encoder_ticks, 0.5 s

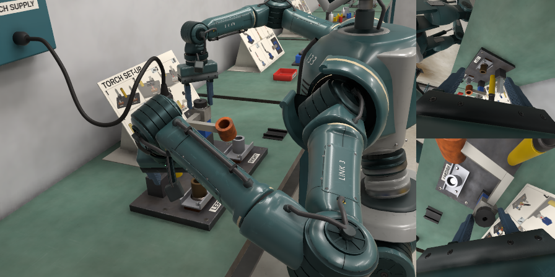R joints 107 29 -102 92 -75 86 -73, 484 -109 1041, 0 0 -100, 72 69 0, 54. L joints 134 108 -114 126 117 -88 -47, 303 338 1065, 18 -55 -82, 95 31 0, 89. Torso joints 410. Base. Camera -48 914 1460, 41 -81 -42, -91 -42 -7
3269,2375,887,3090,1193,3027,1216,54,3567,3280,751,3478,3377,1042,1518,89,410,0,0,2048

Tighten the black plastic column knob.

3235,2380,933,3087,1166,3057,559,54,3568,3279,751,3478,3378,1041,1519,89,409,0,0,2048
